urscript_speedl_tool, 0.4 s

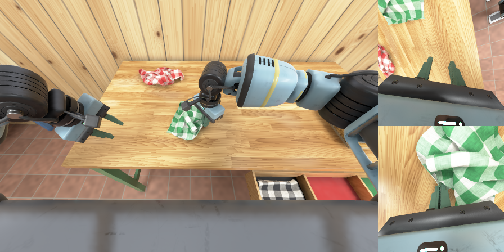R 68 421 310, 0 100 0, -59 0 81, 2. L -241 337 225, 23 93 29, -53 37 -77, 40. Base. Head 0 55. Camera 1250, 0 82 57, 100 0 0

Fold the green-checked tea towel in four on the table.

speedl(in_tool([-0.034, 0.005, -0.171, -0.17, -0.07, 0.33]), a=5) # right
rq_move(255) # right
speedl(in_tool([0.018, -0.042, -0.015, 0.26, 0.10, -0.49]), a=5) # left
rq_move(162) # left
set_base([0.000, 0.000, 0.000])
set_head([0.00, 0.00])
